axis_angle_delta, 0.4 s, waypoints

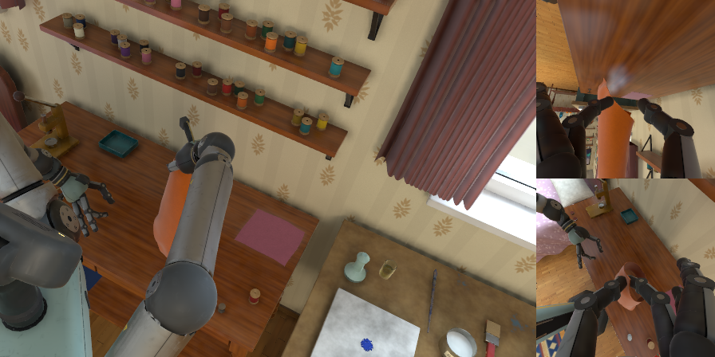R 388 359 1224, -18 64 -75, 94 33 5, 0, tips 0 -6 145, 23 78 145, 0 6 149, -23 78 145. L 187 506 920, 68 -31 -67, 43 90 1, 34, tips 0 27 145, 23 -103 129, 0 -25 147, -23 -102 129. Camera 225 -409 2016, 33 61 -72, 93 -33 15

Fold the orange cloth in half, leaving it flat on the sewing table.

right position: 0.0 0.0 0.0; thumb: 0.0 1.2 -0.5; index: 0.0 0.0 0.0; middle: 0.0 -2.1 -1.1; ring: 0.0 0.0 0.0
left position: 0.0 0.0 0.0; gripper: 3.4; thumb: 0.0 0.0 0.0; index: 0.0 0.0 0.0; middle: 0.0 0.0 0.0; ring: 0.0 0.0 0.1
